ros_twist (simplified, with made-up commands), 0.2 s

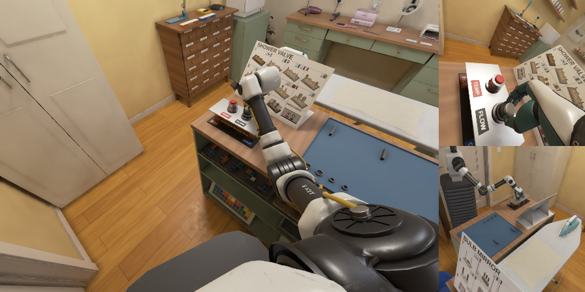R 586 -423 137, 0 1 -100, 94 -35 0, 25, tips 14 27 125, 24 66 126, 6 67 125, -10 43 56, -22 41 51. Base. Head -25 50. Camera 66 -37 643, 57 -27 -77, -42 -91 0

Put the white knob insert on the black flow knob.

twist: {linear: {x: 0.004, y: -0.004, z: 0.055}, angular: {x: 0.00, y: 0.00, z: 0.00}}
gripper: {position: 0.038}
thumb: {thumb_x: 0.005, thumb_y: -0.021, thumb_z: 0.000}
index: {index_x: 0.000, index_y: 0.026, index_z: 0.000}
middle: {middle_x: 0.000, middle_y: 0.025, middle_z: 0.000}
ring: {ring_x: 0.000, ring_y: -0.006, ring_z: 0.018}
little: {little_x: -0.004, little_y: 0.002, little_z: 0.011}
cmd_vel: {linear: {x: 0.000, y: 0.000}, angular: {z: 0.00}}
head: {pan: 0.00, tilt: 0.00}
